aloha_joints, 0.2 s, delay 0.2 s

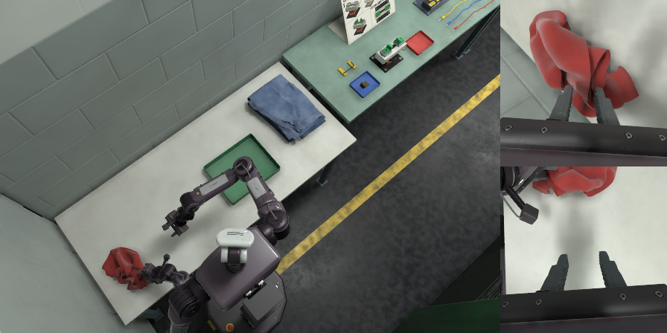R joints 76 17 -101 97 -46 -17 68, 437 113 194, 16 46 -87, 98 -1 18, 44. L joints -18 31 -35 101 62 -50 -80, 382 352 63, 49 54 -68, -74 -15 -66, 30. Torso joints 883. Base. Camera -140 115 2206, 27 -24 -93, -64 -77 1
[-0.321, 0.544, -0.614, 1.766, 1.090, -0.878, -1.401, 0.27, 1.327, 0.305, -1.761, 1.687, -0.800, -0.298, 1.185, 0.40, 0.883, 0.000, 0.000, 0.000]

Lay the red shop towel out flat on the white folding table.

[-0.320, 0.543, -0.608, 1.760, 1.074, -0.876, -1.389, 0.27, 1.327, 0.305, -1.761, 1.687, -0.800, -0.298, 1.185, 0.40, 0.883, 0.000, 0.000, 0.000]
